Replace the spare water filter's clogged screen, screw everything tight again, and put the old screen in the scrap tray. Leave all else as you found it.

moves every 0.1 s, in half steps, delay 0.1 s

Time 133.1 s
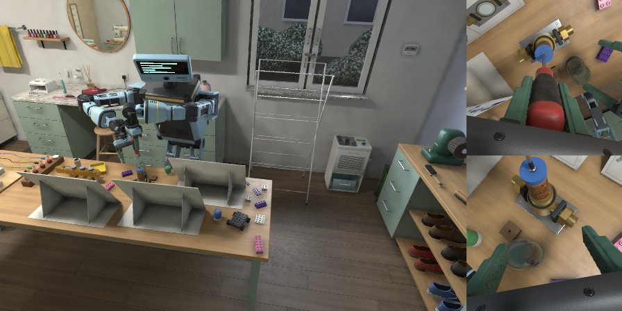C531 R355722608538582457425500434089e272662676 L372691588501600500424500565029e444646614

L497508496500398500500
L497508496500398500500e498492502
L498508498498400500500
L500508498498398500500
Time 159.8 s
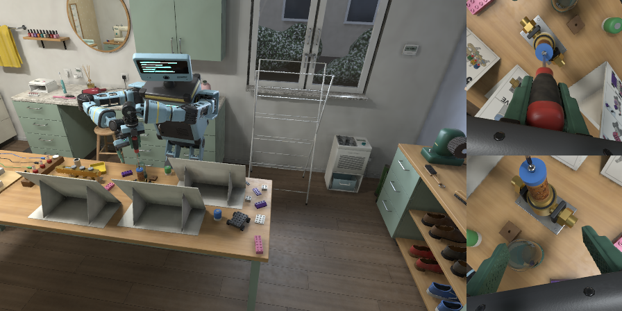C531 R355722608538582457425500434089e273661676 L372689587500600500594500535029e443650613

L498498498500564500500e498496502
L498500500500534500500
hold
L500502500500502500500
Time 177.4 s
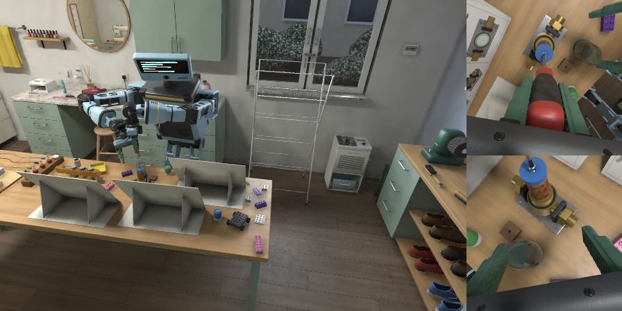C531 R355723608538582457425500434089e273661676 L372690588500600501470499595029e444650613

L498506498500390500500
L498508498500390500500e498494502
L496508501498390500500
L496508501498390500500
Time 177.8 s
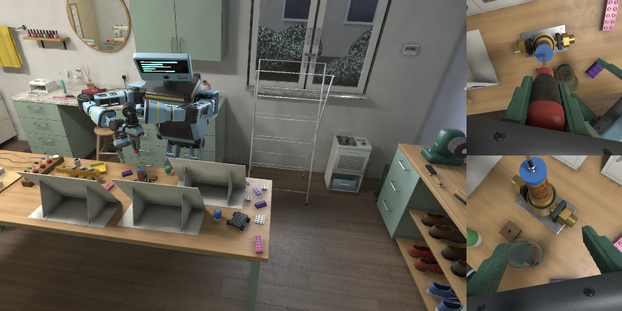C531 R355722608538582457425500434089e273661676 L372690588500600501410500545029e444649613

L496508499500390500500
L498506498500390500500e496494501
L497506496500392500500
L499506496500392500500
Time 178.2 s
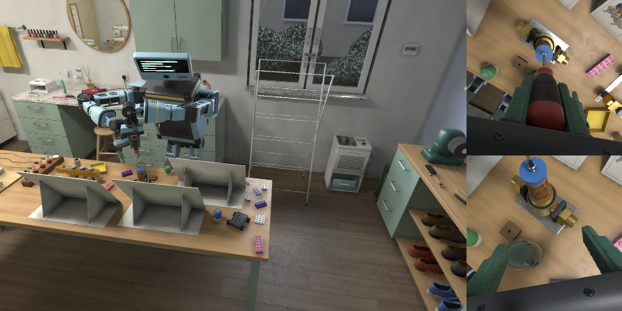C531 R355722608538582457425500434089e273660676 L372690588500600500406500466029e443648614

L499506496500390500500e500494500
L501506496500390500500
L501508496500392500500
L499508496500412498500
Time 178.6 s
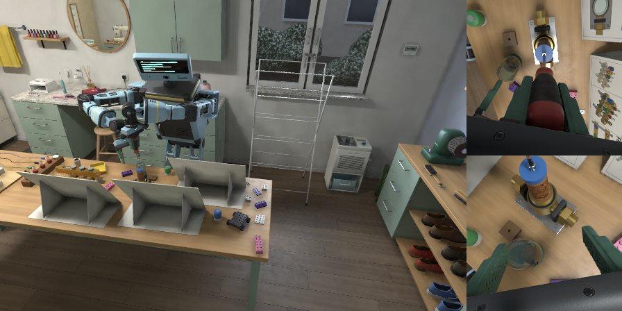C531 R355723608538582457425500434089e273661676 L372690587499600501460500408029e443647614

L499508496500436498500e498494502
L500508498500466498500
L502508500498486500500
hold
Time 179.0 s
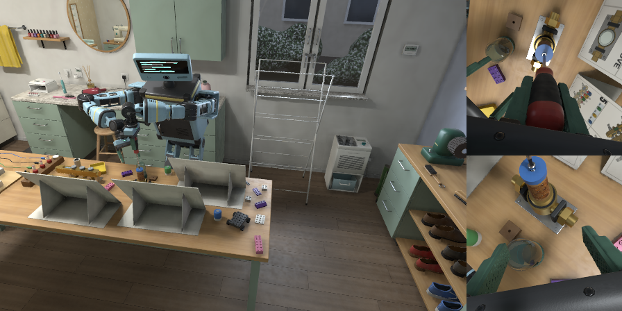C531 R355722608538582457425500434089e273661676 L371690587500600500498500400029e443646614

L502508498500500500500
hold
hold
L498504498500504498500
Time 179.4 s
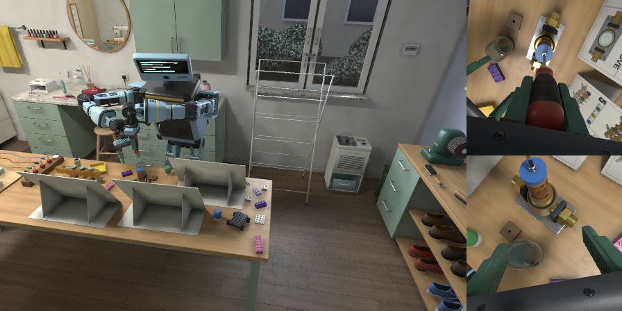C531 R355722608538582457425500434089e273661676 L372690587499600501499501400029e443646614

L498498498500508498500
L500494500
L502488500
hold
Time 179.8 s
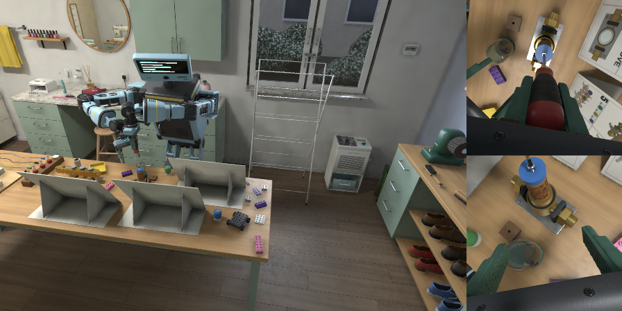C531 R355722608538582457425500434089e273661676 L371689587500600501495501400029e442645614

hold
hold
L500500500500524500500
L498500500500550500500
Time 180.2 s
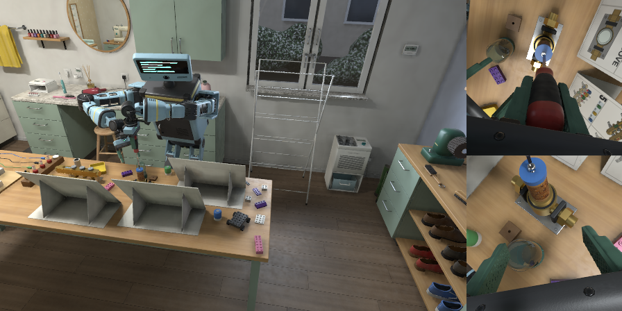C531 R355722608538582457425500434089e273661676 L372688587500600500494500400029e442645614

L498500502500578500500
L501500504500596500500e504504499
L501500504500604500500
L500500502500606500500
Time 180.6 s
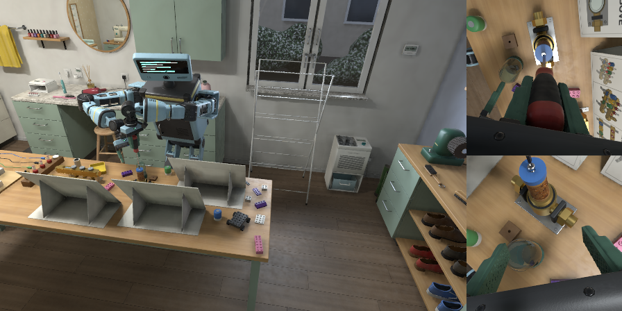C531 R355722608538582457425500434089e273661676 L371688587500600500437500422029e443646614

L500502500502606500500e502506500
L502500502500606500500
L502500502500606500500
L502498502500606500500e502502500
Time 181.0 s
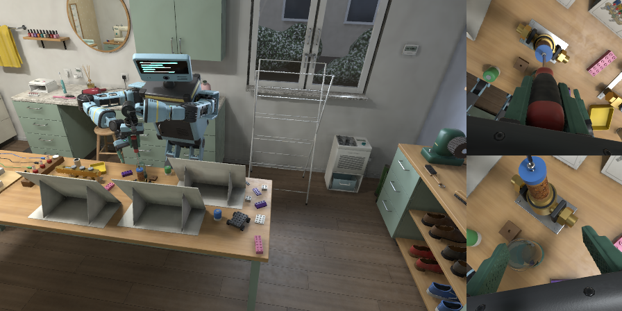C531 R355723608538582457425500434089e273661676 L372688588500600500400500490029e443647614

L502500502500606500500
L502500500500608500500
L504502499500608500500e500504498
L502500500500606500500
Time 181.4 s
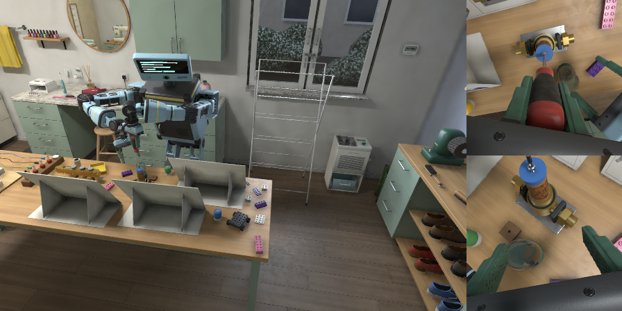C531 R355722608538582457425500434089e273661676 L372688588500600500430500572029e444649613

L500498498500606500500
L500502498500606500500
L502500498500608500500e500500500
L504500497500606500500
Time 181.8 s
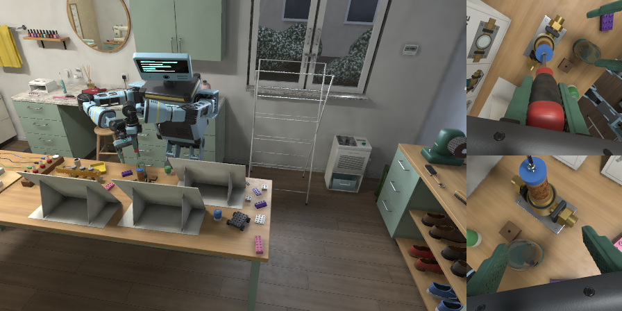C531 R355722608538582457425500434089e273661676 L372688587500600500502500600029e443650613

L501498496500606500500
L500500498500606500500
L498500500498606500500e500498500
L498500500498606500500
